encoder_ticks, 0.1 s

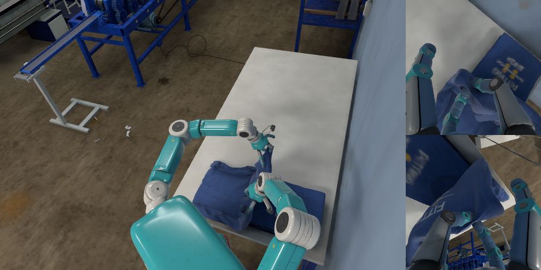R joints 138 24 -120 96 -16 37 110, 377 81 280, -4 37 -93, -52 78 33, 1, tips 0 -9 121, 75 0 122, 0 6 119, -75 0 122. L joints 81 60 -64 90 -95 66 -14, 604 217 281, 46 -27 -85, 33 -83 45, 2, tips 0 5 121, 76 0 122, 0 -10 120, -85 0 118. Torso joints 465. Base. Camera -86 -413 1425, 33 59 -74, 81 -58 -11
3618,2315,688,3140,1864,2467,3294,1,0,-9,121,75,0,122,0,6,119,-75,0,122,2971,2727,1321,3074,964,2799,1885,2,0,5,121,76,0,122,0,-10,120,-85,0,118,465,0,0,2048

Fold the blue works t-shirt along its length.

3607,2319,666,3140,1850,2470,3281,0,0,5,112,76,0,122,0,-11,108,-75,0,122,2973,2686,1312,3038,949,2789,1894,0,0,-9,112,76,0,122,0,9,108,-85,0,118,465,0,0,2048
